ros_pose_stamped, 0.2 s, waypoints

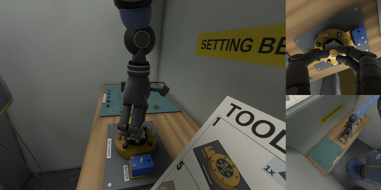R 562 -352 75, 0 0 -100, -75 -66 0, 17, tips 0 -22 158, 15 17 161, -15 18 161. Camera 394 -649 328, 49 79 -37, 86 -51 5
pose: {position: {x: 0.5617, y: -0.3518, z: 0.0747}, orientation: {x: 0.912, y: -0.410, z: 0.000, w: 0.000}}
gripper: {position: 0.0165}
thumb: {thumb_x: 0.0000, thumb_y: -0.0216, thumb_z: 0.1583}
index: {index_x: 0.0152, index_y: 0.0166, index_z: 0.1606}
middle: {middle_x: -0.0152, middle_y: 0.0182, middle_z: 0.1608}

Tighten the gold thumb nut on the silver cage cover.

pose: {position: {x: 0.5612, y: -0.3504, z: 0.0746}, orientation: {x: 0.684, y: -0.730, z: 0.001, w: -0.001}}
gripper: {position: 0.0025}
thumb: {thumb_x: 0.0000, thumb_y: -0.0180, thumb_z: 0.1567}
index: {index_x: 0.0152, index_y: 0.0106, index_z: 0.1576}
middle: {middle_x: -0.0152, middle_y: 0.0123, middle_z: 0.1578}
